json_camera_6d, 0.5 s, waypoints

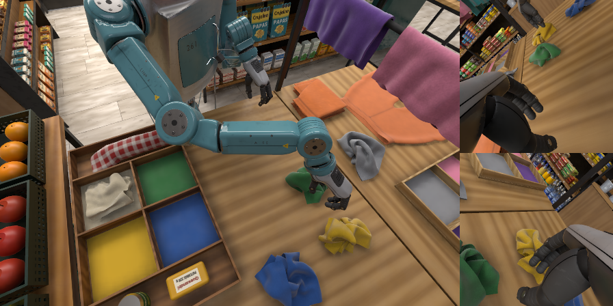R 252 116 566, -5 53 85, 80 52 -28, 34, tips 15 23 124, 21 72 125, 4 71 125. L 94 -198 752, 2 58 81, -71 -56 43, 38, tips 15 -20 125, 21 -73 125, 4 -73 126. Base. Camera 1379, 4 -53 -85
{"right": {"position": [0.252, 0.116, 0.566], "rotation": [0.592, -0.667, 0.452, 0.805, 0.521, -0.285], "gripper": 0.034, "thumb": [0.015, 0.023, 0.124], "index": [0.021, 0.072, 0.125], "middle": [0.004, 0.071, 0.125]}, "left": {"position": [0.094, -0.198, 0.752], "rotation": [-0.706, 0.583, -0.401, -0.707, -0.564, 0.426], "gripper": 0.038, "thumb": [0.015, -0.020, 0.125], "index": [0.021, -0.073, 0.125], "middle": [0.004, -0.073, 0.126]}, "base": [0.000, 0.000, 0.000]}

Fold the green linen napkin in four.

{"right": {"position": [0.271, 0.134, 0.600], "rotation": [0.713, -0.573, 0.405, 0.700, 0.619, -0.356], "gripper": 0.034, "thumb": [0.015, 0.023, 0.124], "index": [0.021, 0.071, 0.125], "middle": [0.004, 0.071, 0.125]}, "left": {"position": [0.094, -0.198, 0.752], "rotation": [-0.707, 0.583, -0.401, -0.707, -0.564, 0.426], "gripper": 0.038, "thumb": [0.015, -0.020, 0.125], "index": [0.021, -0.074, 0.125], "middle": [0.004, -0.073, 0.125]}, "base": [0.000, 0.000, 0.000]}
